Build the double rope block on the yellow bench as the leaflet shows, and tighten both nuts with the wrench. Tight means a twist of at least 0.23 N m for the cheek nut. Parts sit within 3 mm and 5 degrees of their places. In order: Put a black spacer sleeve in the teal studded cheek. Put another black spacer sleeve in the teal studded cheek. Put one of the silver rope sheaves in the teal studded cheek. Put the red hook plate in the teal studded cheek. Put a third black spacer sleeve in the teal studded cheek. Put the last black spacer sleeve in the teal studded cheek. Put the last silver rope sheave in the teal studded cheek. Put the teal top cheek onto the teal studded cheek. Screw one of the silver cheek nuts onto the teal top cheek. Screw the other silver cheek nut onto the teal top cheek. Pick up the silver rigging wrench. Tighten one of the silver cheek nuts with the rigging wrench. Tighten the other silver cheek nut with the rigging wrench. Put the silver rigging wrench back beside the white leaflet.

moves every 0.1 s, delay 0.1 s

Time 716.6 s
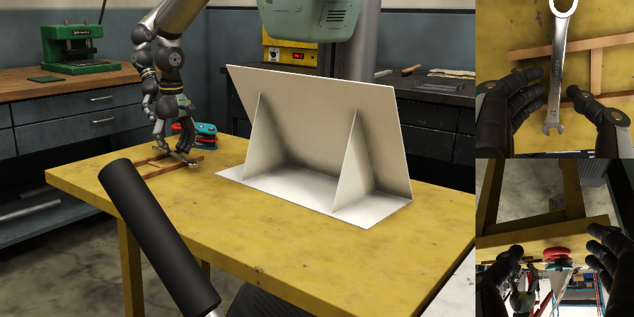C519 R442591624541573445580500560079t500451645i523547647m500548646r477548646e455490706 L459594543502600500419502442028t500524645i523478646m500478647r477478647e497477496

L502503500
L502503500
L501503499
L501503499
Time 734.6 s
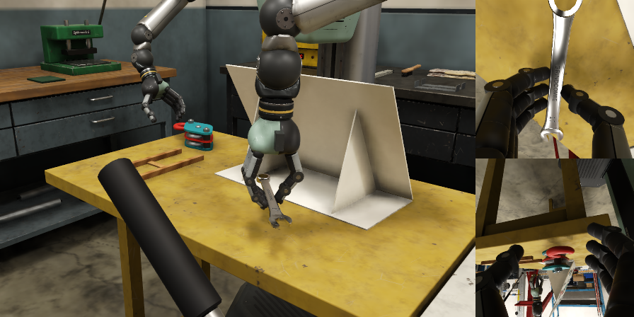C519 R442591623541573446580500560079t500451645i523547647m500548646r477548646e455489706 L517586443497600500599503514013t500516644i523486646m500485646r477485646e584483455

L527503493500482500500
L527503494500482500500i500505498r500506498
L529503496500482500500
L529503497500482500500
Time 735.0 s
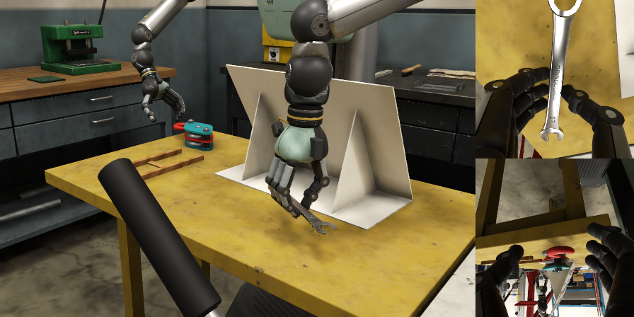C519 R442591623541573446580500560079t500451645i523547647m500548646r477548646e455489706 L529588439497600499591503541013t500516644i523486646m500485646r477485646e595484457

L528503496499482500500
L526504497499483500500
L522504498500486500500
L518502497500488500500
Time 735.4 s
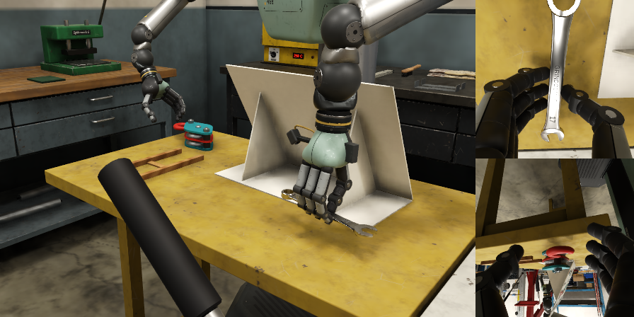C519 R442591623541573446580500560079t500451645i523547647m500548646r477548646e455489706 L541590438497600498578503563013t500516644i523486646m500485646r477485646e605484460

L515501497500490500500
L512500498500493500500
L509500500500495500500
hold
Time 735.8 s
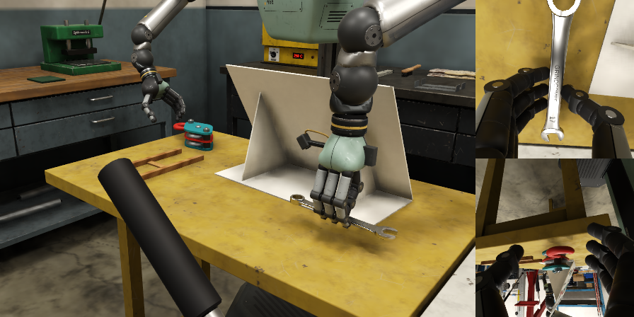C519 R442591623541573446580500560079t500451645i523547647m500548646r477548646e455489706 L547591436498600498568503573013t500516644i523486646m500485646r477485646e609484463

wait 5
L500498501
hold
hold
L501499501
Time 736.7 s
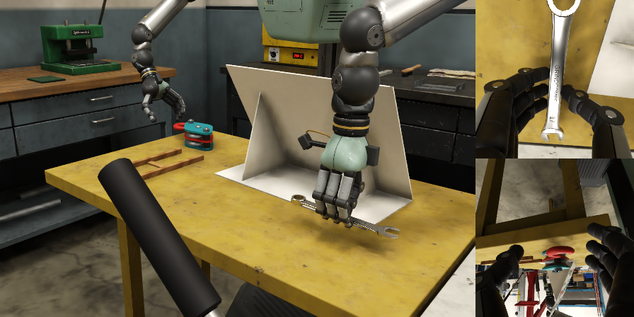C519 R442591623541573446580500560079t500451645i523547647m500548646r477548646e455489706 L547591436498600498567503574013t500516644i523486646m500485646r477485646e610484463

hold
L501500501
L501502500
L501503500
L502504501500499500500
L502504501
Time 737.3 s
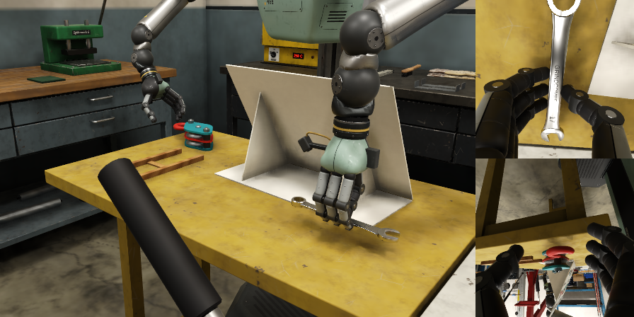C519 R442591623541573446580500560079t500451645i523547647m500548646r477548646e455489706 L547592436498600498567503574013t500516644i523486646m500485646r477485646e609484463

L502505501
L502506501
L502506501501500499500
L502505501
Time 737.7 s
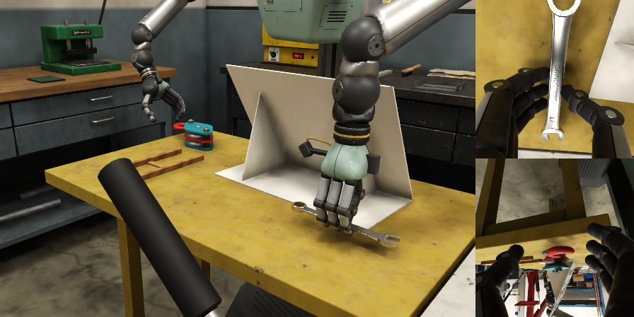C519 R442591623541573446580500560079t500451645i523547647m500548646r477548646e455489706 L548595436498600498567503574013t500516644i523486646m500485646r477485646e609485462

L501505501
L502504501
L502502501500499500500
L502501501
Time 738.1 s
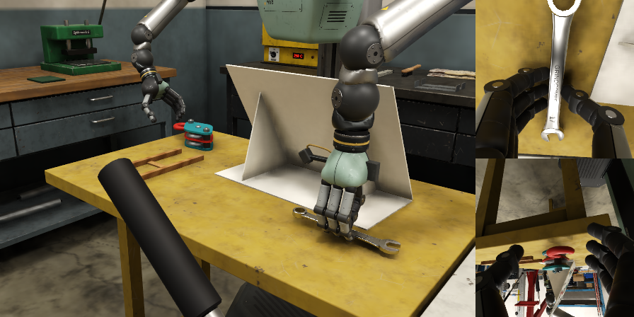C519 R442591623541573446580500560079t500451645i523547647m500548646r477548646e455489706 L548598437499600499567502574013t500516644i523486646m500485646r477485646e607485462

L501501501
hold
Lt500493497i500504498m500504499r500505498
Lt500498499i500501499m500501499r500502499
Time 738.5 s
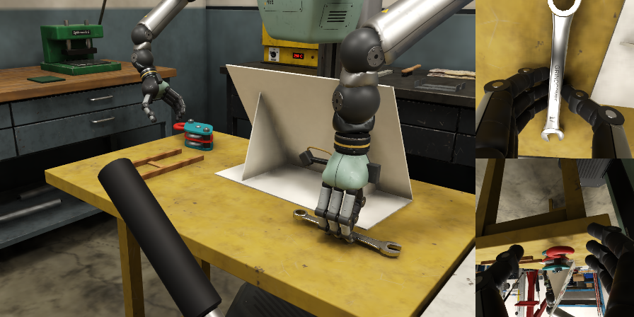C519 R442591623541573446580500560079t500451645i523547647m500548646r477548646e455489706 L549599437499600499566501575013t500516644i523486646m500485646r477485646e607485461

Lt500501500i500499500m500499500r500499500
hold
Lt500501500i500499500m500499500r500499500
Li500499500m500499500r500499500
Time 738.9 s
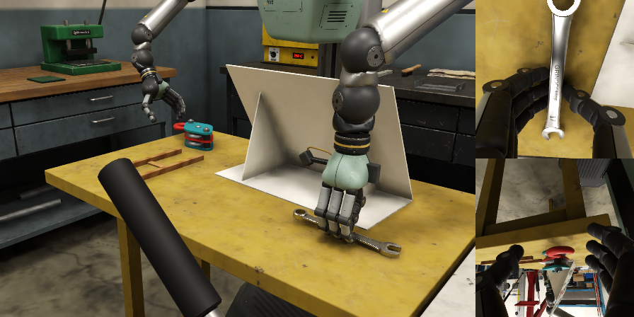C519 R442591623541573446580500560079t500451645i523547647m500548646r477548646e455489706 L549599437499600499566501575016t500518645i523484646m500484646r477484646e607485461

Lt500503500i500497500m500497500r500496500
Lm500496500
Lt500503500i500497501
hold
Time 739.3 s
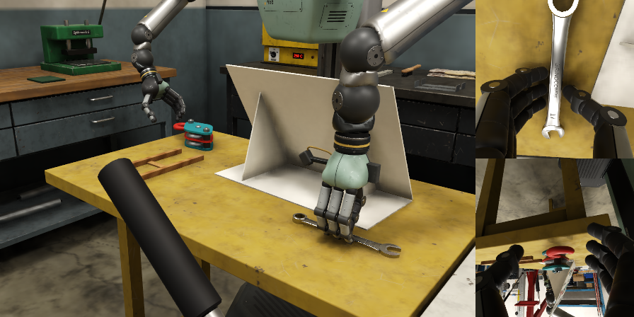C519 R442591623541573446580500560079t500451645i523547647m500548646r477548646e455489706 L549599437499600499566502575020t500520645i523482646m500482646r477482646e607485461

Lt500502500i500497500m500498500r500498500
Lt500505500i500495500m500496500r500496500
Lr500496500
hold
Lm500498500r500498500
